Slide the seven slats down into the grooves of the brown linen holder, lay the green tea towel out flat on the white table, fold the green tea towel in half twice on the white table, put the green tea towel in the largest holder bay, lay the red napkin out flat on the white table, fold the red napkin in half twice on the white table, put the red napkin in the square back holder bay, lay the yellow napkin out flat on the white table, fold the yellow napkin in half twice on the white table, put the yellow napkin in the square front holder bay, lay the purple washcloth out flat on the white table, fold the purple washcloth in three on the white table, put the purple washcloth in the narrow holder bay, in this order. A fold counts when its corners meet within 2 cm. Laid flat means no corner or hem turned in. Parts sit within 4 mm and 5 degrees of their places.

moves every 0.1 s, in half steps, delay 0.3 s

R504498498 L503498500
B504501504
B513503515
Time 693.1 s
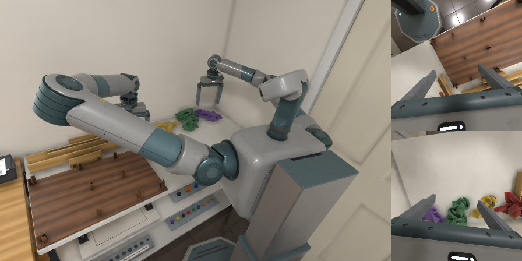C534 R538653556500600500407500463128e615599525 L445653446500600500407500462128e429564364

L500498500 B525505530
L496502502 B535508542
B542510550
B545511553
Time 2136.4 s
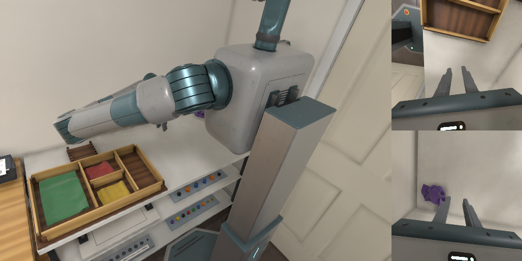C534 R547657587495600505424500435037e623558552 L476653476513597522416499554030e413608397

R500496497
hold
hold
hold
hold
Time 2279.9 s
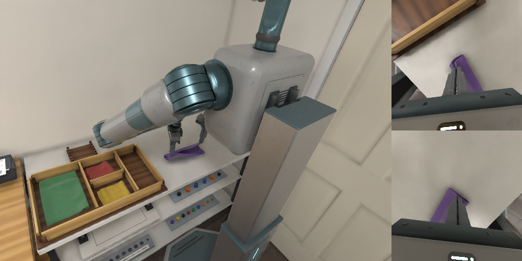C534 R532700517490599503586511450003e611599544 L490700484498599511473489596004e434625415

R502502494e493496502 L502504494500502500500
R503506492500498500500e493498502 L503510492
R504508491 L504514491498504499500
R506508489501496498500 L506518489498504499500
R506508489503496500500 L508520489497506500500
R504508491 L510520487497506500500
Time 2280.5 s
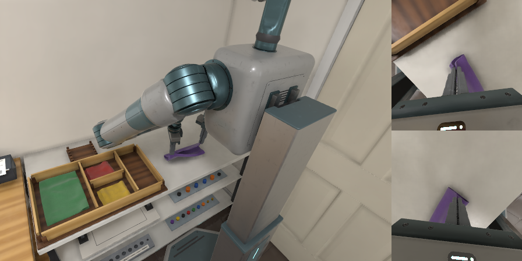C534 R532701517490599503586511450003e611599544 L490701484498599511474489596004e434625415

R503506492 L510520487497506500500
R502502494500498500500 L508520486497506500500
L507518488498504499515
L506514489498504499504
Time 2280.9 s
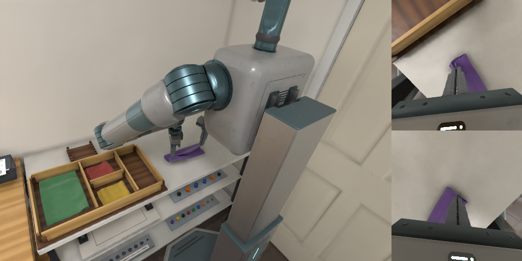C534 R533703515490599504587511452003e611600544 L492705482499600509477491597004e435626415

L504508491498502499507
L504504491500502500500
L503500492
hold
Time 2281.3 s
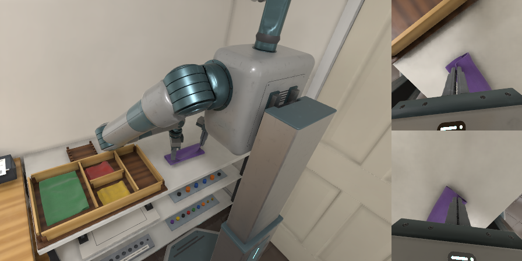C534 R533703515490599504587511453003e611600543 L493708481499600508479492598005e436627414

L499498494
hold
L500498497500500500504
L500498497
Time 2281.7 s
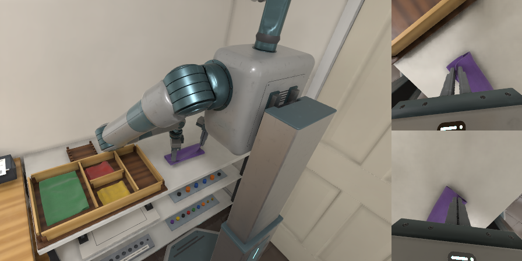C534 R533703515490599504587510453003e611600543 L493708480499600508480492598011e436628414

L501498498500500500497
hold
hold
hold
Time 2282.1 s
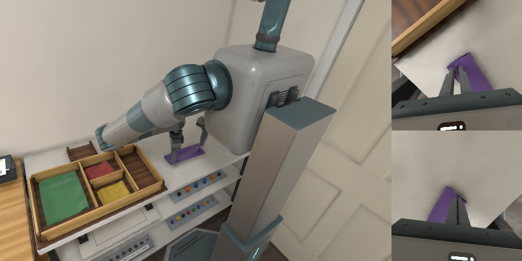C534 R533703515490599504587510453003e611600543 L493708480499600507480492598015e436628414

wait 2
L500500497
L498500499500500500497
L498502499500500500505
L499502502500500500506
hold
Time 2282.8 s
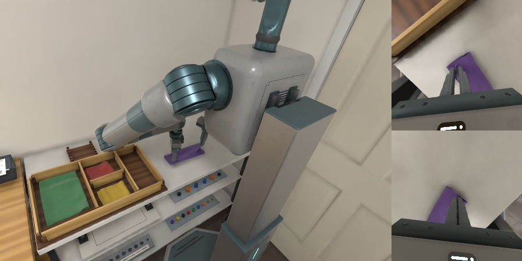C534 R533703515490599504587510453003e611600543 L493708480499600507480493598012e436628414

L499500502500500500490
L500500500
hold
hold
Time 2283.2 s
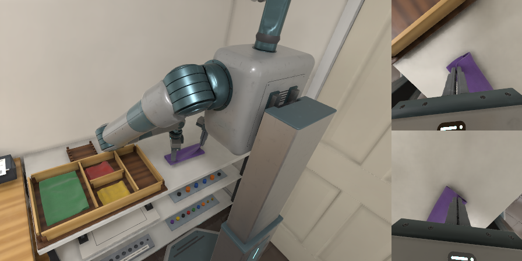C534 R533703515490599504587510453003e611600543 L493709480499600507480493598003e436628414

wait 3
L498496499
L498494499502498501500
L497488500
L496484502502496501500
L495480504
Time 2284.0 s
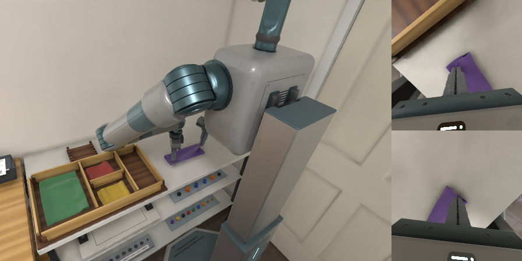C534 R533703515490599504587510453003e611600543 L493709481499600507480493598003e436628414

L492480504503496500500
R500498500500502500500 L492478504501494498500
R498496503500506497500 L491478506500492500500
R494490508498512496500 L490478510496488499500
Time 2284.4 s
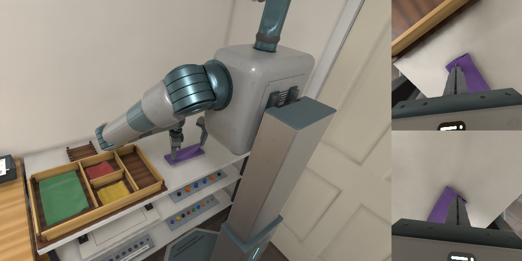C534 R533703515490599504587511453003e611600543 L492706481498600508478492597003e436627415

R490486513496516492500 L487478513493484500500
R488482516496520489500 L486478515491480498500
R485482516494522488500 L482478517491476498500
R482482517494524491500 L482482517491474498500
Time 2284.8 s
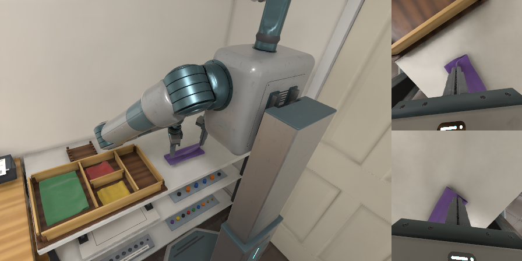C534 R533702516492600503586509449003e610600544 L490703483499600507473493596003e435626415

R483484519496526492500 L478484519493474500500
R481486521498528496500 L480488520496472499500
R482490524500528497500 L480490523498472499500
R482492524500528500500 L482492524500472500500
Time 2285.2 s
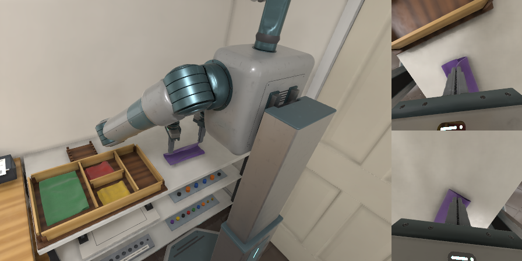C534 R530700519498600501579502438003e606599545 L488700486499600502460498592003e435625418

R483492522500526500500 L483492522500474500500
R487492517500522500500 L485494516502478501500
R490494513500516500500 L489494512502484501500
hold
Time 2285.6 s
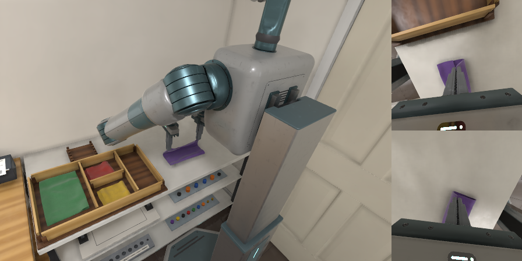C534 R527698523499600500568500426003e603599545 L484698490500600500446500584003e436624420

L496496502500496500500
R498498499 L498498499
hold
hold
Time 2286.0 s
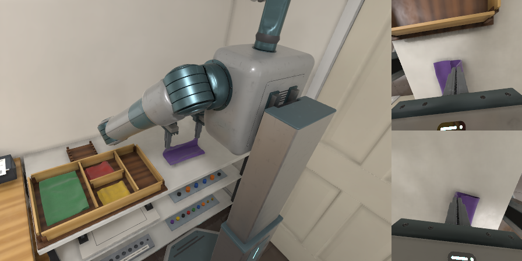C534 R526698526499600500561500421003e603599545 L483698492499600500439499579003e437624421

R499498502501504498500 L497500500500498500500
R498500503500506500500 L495500504498494499500
R492500507498510499500 L491502508500490497500
R490504510496512499500 L487504513498488496500
R486504515496514499500 L484506518498486496500
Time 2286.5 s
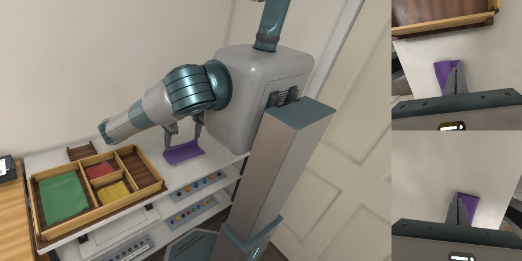C534 R525698526499600500561500421003e602599545 L482698493499600500439500579003e437624421

R487504517496516499500 L481506521498484496500
R487504517496518499500 L481504521498482496500
R487504517496518499500 L481506521496482495500
R485506516494518498500 L483506519496482495500
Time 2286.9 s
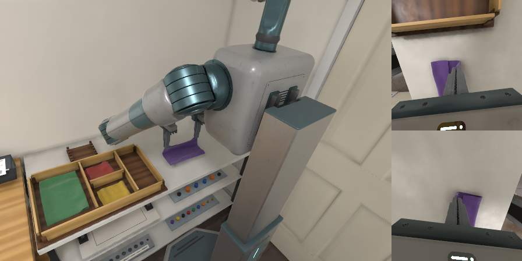C534 R524698528500600498556498417003e601599545 L480699495502600499434502575003e437624422

R484508518494518498500 L483508519496482495500
R484512518492518497500 L482512517496482495500
R487514517492518497500 L482516517496482492500
R488516516492518497500 L483518515494480491500
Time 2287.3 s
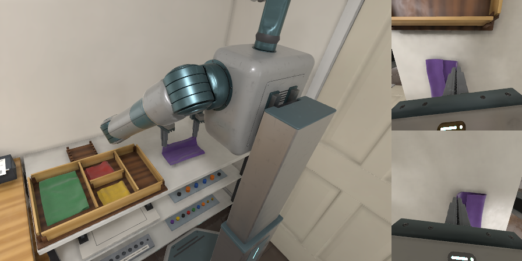C534 R522700531500600495547495412003e600600544 L477700499505600497427505568003e438624423

R488516516490520497500 L486518515494480491500
R488518516490520497500 L487518513494480491500
R489518514488520496500 L487518513494482491500
R490522513488518496500 L487520510493482490500
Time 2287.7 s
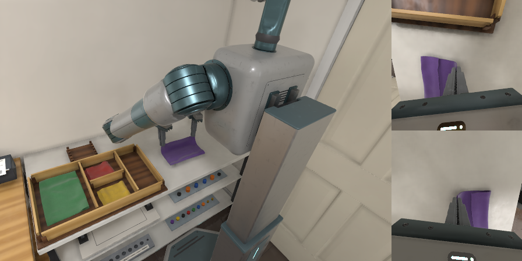C534 R519702534502599490537490408003e596602543 L474703502510599495420511560003e440624425

R492522511488516496500 L488522509493484490500
R494524511488516496500 L491524508491484488500
R494522508488514496500 L492522507493486490500
R495516506491512496500e469508491 L494516505493488492500
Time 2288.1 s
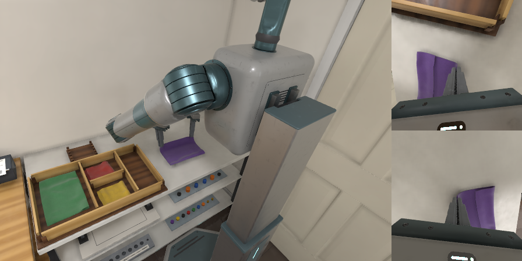C534 R517706537502598482526482405003e593604542 L472706505516598493415518550003e442625427

R496512502492508497500 L496510502495492494500
L498506499
hold
R501498498 L500498497500498500500
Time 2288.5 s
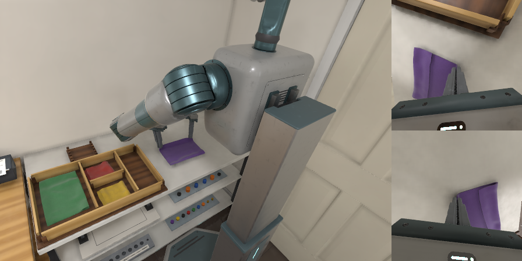C534 R516710539503597475518475405003e589607540 L471710506523597490413525542003e445625430

hold
hold
hold
R501498496500500500515 L501498496500500500515
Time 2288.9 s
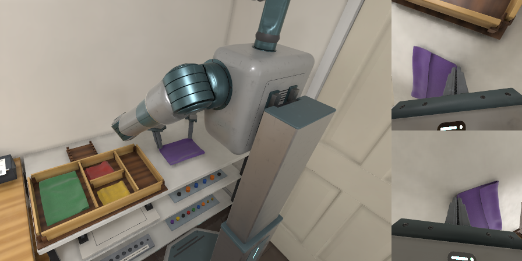C534 R516711539503596473516473405003e588607540 L471711507525596489413527540003e446625431

R502496494500500500508 L501498496500500500508
R502496491 L505498494
R501494488501500498506 L508496493500500500506
R501492488 L508492493
R502488491 L505488496500500500507
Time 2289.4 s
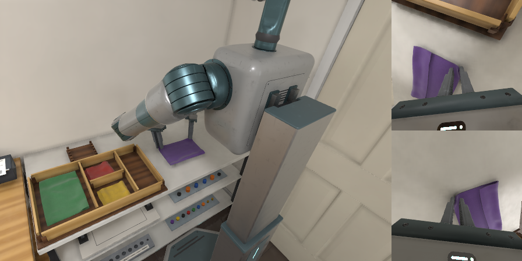C534 R516711539503596473516473405010e588607540 L471711506525596489412527539011e446625431

R501482498 L500480497
R500476503 L494474501
R500470507 L492470501
R500468507500500500503 L492470501e485484506
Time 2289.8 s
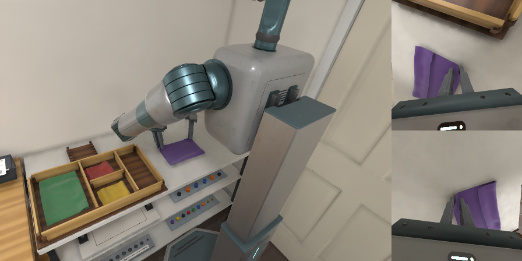C534 R516710538504596474516473405016e588607540 L472710506525596489412527540018e446625430

R502470501502502501500 L495474494500500503505
R506476492504502501503 L499478484502500507500
R515484481509502502500 L509482472504498508500
R520490470512502501504 L518488461506498512503
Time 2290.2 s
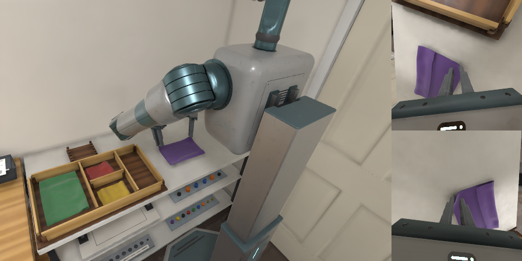C534 R516706539504596474516474405019e590605542 L471706506525596489412527539018e444624430

R525494461514502501500 L522494454505498514500
R526496457516504499503 L523496450506498515504
R526498457516504502500 L522498451506498515500
R524500458514504501500e523498500 L522500451505498514500
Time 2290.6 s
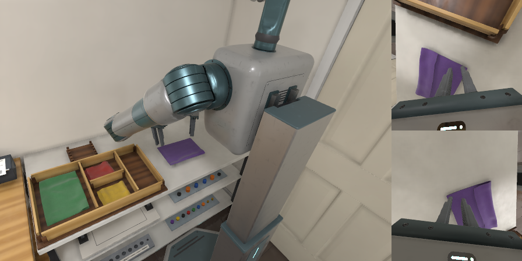C534 R518703537502597478515478404026e594603543 L471703503521597491411522539026e440624426

R525504461512502501500 L524504455504498511500
R524508463510500500503 L523508460503498510503
R523514467510500500500 L523516460504498508500
R520518467 L524518463502500507500
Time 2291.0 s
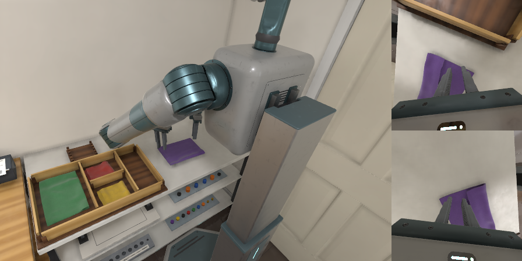C534 R522703531501599487513487402029e600603543 L475703495512599495409513539030e438627419

R519520469507500500500 L522518464504500505500
R517518471 L521518466502500504500
R515514477504500501500 L516516472502500504500
R512510481503500500504 L512510481500500503504
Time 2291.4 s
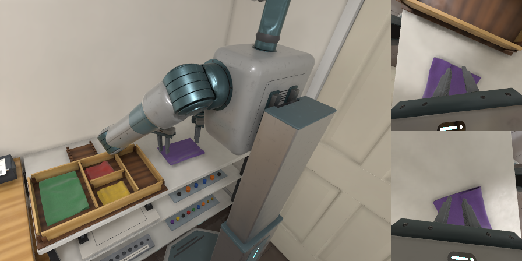C534 R526705525501600493513493401032e602604542 L479705489506600497408507538033e439630414

L507506488
R502500494500500500497 L503502492500500500497
hold
R500498497 L500498497
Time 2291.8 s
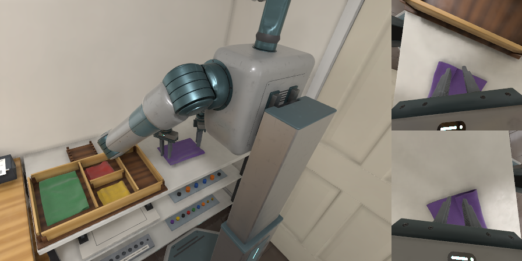C534 R529708521501600495513495401036e604606541 L482708484504600498408504538037e440632410

hold
hold
hold
hold
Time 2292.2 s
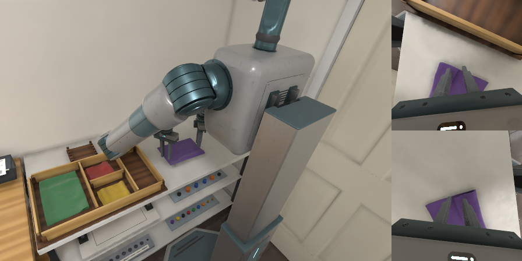C534 R529708521501600495513495401033e604607541 L483709484504600498408504538034e440633410

hold
L501500498
R500500497 L501502498
R501504498502500501500 L502506497
R501508498 L502508497
R500510500 L502512497
R500512500 L504512498
R498512499 L502512497
R500512497502500501503 L502512497500500500503
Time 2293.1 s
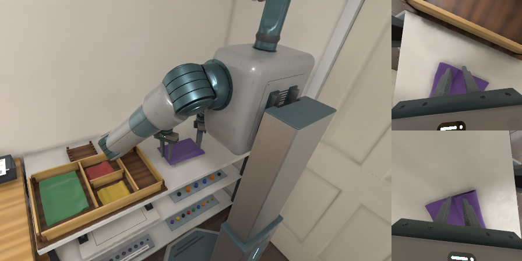C534 R529709521500600495513495401033e604607540 L483709484504600498408504538034e440633410

R500512497 L502512497
R501510496500500500492 L502510497500500500491
R501506496 L504506498
R501502496500500500495 L505504496500500500497
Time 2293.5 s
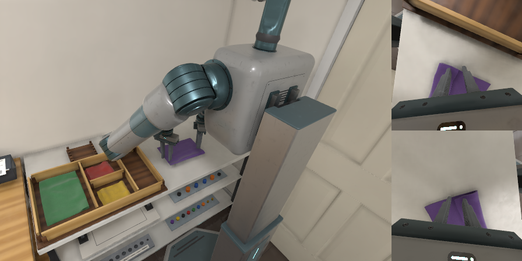C534 R529711521500600496513496401036e604608540 L483712484504600498408504538037e441634410

R502500494500500500500
R502500494500500500497 L504502495498500499497
R502500494498500499500 L505500496500500497500
R500500493497500500497 L505500496500500497496
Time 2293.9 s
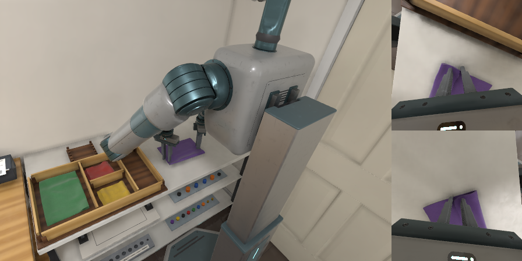C534 R529713521500600496513496401024e604609539 L484713483504600498408505538025e442634410

R500498493 L506500495500500497500
R500498493497500500497 L505500494500500497497
hold
R499498494498500499497 L504498495500500497497
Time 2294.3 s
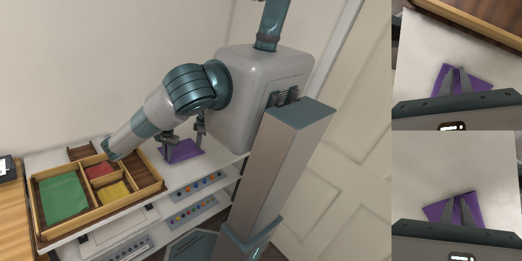C534 R529713520500600495513495401018e604609539 L484713483505600497408506538017e442635410

R499498494498500499500
R499498494497500500500 L502500497498500496500
R501498496497500500500 L502500497
hold
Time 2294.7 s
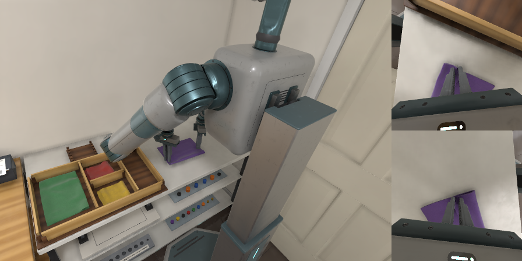C534 R529713519500600494513494401012e604609539 L485714483506600497408507538011e442635409

hold
hold
R501498496500500500497
L502498497500500500497
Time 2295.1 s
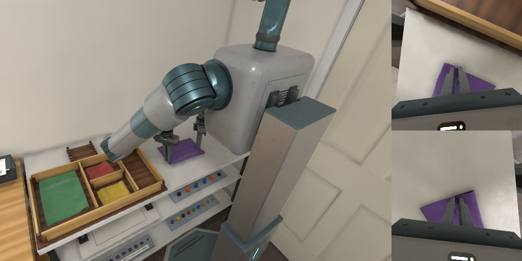C534 R529713519500600492513492401012e604609539 L486714483508600496408509538011e442635410

R501498496 L504496498502500501500
R501498496501500498497 L504494498500500503497
R500498493 L504494498
R500496493501500498503 L504494498
L502496497502500501500
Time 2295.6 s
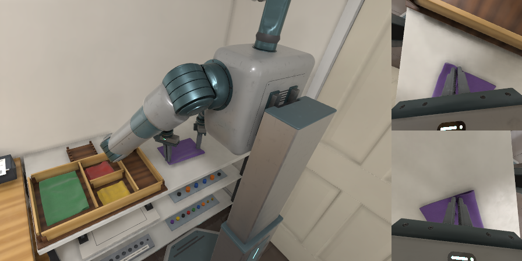C534 R529713518500600492513492401009e604609539 L486713482508600496408509538007e442635409

L502496497
L502498497502500501490
L502498497500500500500
L501498498500500500514
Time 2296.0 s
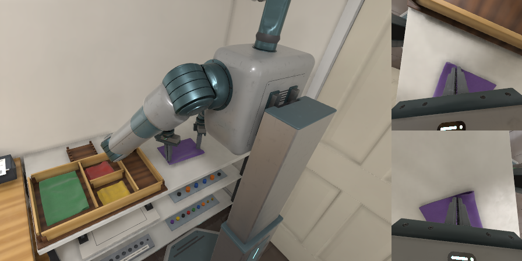C534 R529713518501600492513492401004e604610539 L487713483507600496408508538004e442635410

R501498498500500500495 L500498497500500500495
hold
hold
hold
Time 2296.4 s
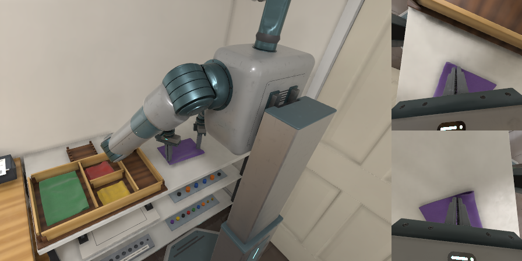C534 R529713518501600492513492401004e604610539 L487712482507600497408507538006e442635410

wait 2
R501498498498500499500 L501498498498500499500
R501496498496500499500 L501496498498500496500
R500492500493498500500 L500492500498502493500
R500488500490498500500 L497488500497502490500
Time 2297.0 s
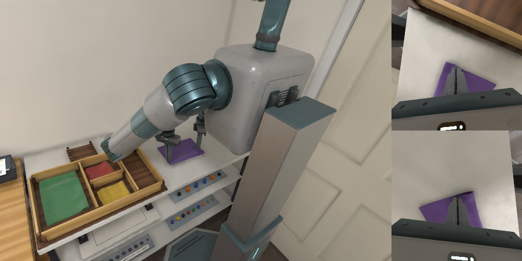C534 R529713518501600492513492401003e604609539 L487712482507600497408507538003e442635410

R500486500488496499500 L496486502497504488500
R501486498487496497500 L496486502495504486500
R500486497486496499500 L498488503495504486500
R500488497 L499490502496502489500
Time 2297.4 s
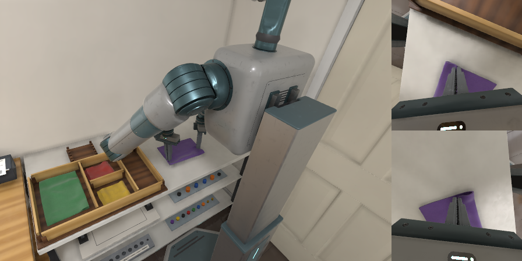C534 R529712518501599489514489402003e604609539 L487712482510599495408511539003e442634410

R500490497493498500500 L498492499498502493500
L498494499498502496500
R501494498497500500500
hold
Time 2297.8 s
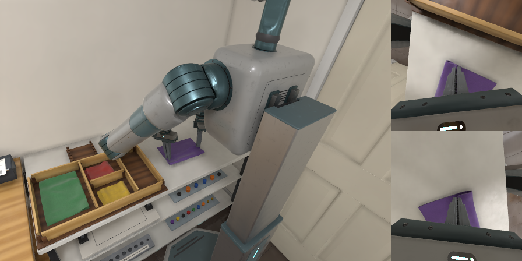C534 R529710518502598481516481403003e604607540 L486710483517598492410519540003e440633411

R500498500
hold
hold
R500498497498500499500 L501498498500500497500
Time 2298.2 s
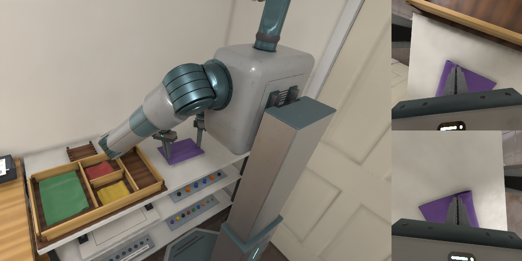C534 R529709518502598480516479403003e604607540 L486709483518598492411520541003e440633411

R501498498496500499500 L500498500498498496500
R500498500491500498500 L499498502498498493500
R500500500488502499500 L498500503497498490500
R500500500487502497500e488498503 L496500505494498488500
R502502501487502497500 L496500505494498488500
